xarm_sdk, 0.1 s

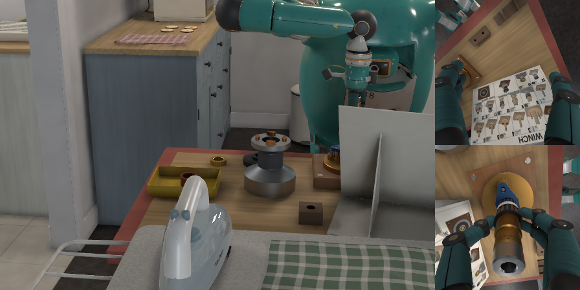R 408 -148 143, 0 0 -100, -93 36 0, 34, tips 0 -26 145, 12 25 146, -12 25 146. L 479 151 303, 0 0 -100, 75 67 0, 126, tips 0 75 145, 12 -74 147, -12 -74 147. Camera 1777 -532 610, -93 4 -35, 4 100 0
right.set_servo_cartesian([408.2, -148.2, 143.3, -179.8, 0.0, -111.2])
right.set_gripper_position(226)
right.move_thumb(0.0, -25.6, 145.2)
right.move_index(11.5, 25.1, 146.1)
right.move_middle(-11.5, 25.0, 146.4)
left.set_servo_cartesian([479.1, 151.0, 302.9, 180.0, 0.1, 131.8])
left.set_gripper_position(850)
left.move_thumb(0.0, 75.1, 145.4)
left.move_index(11.5, -74.1, 146.5)
left.move_middle(-11.5, -74.1, 146.5)

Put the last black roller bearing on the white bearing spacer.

right.set_servo_cartesian([408.1, -148.1, 142.7, -179.8, 0.0, -111.2])
right.set_gripper_position(125)
right.move_thumb(0.0, -12.6, 141.2)
right.move_index(11.5, 15.3, 143.4)
right.move_middle(-11.5, 15.0, 143.4)
left.set_servo_cartesian([479.1, 151.1, 302.9, 180.0, 0.1, 131.8])
